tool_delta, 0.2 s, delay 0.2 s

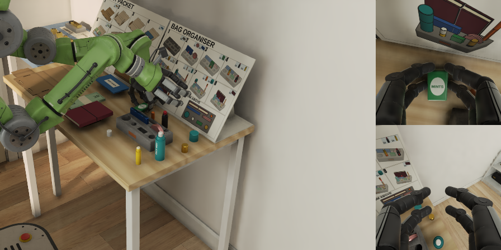R 19 650 1202, 80 57 17, 21 0 -98, 23, tips 18 -20 146, 18 19 147, -18 20 146, -18 -20 146. L -103 859 1499, 11 99 13, 78 -1 -63, 13, tips 18 16 144, 18 -13 144, -18 -25 146, -18 23 146. Base. Camera 878, 3 53 85, 100 -6 0

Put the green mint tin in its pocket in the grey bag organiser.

R500500500500500500501t500501500i500500500m500500500r500500500 L491482497500500500513t500508501i500491502m500501499r500499499 B500500500
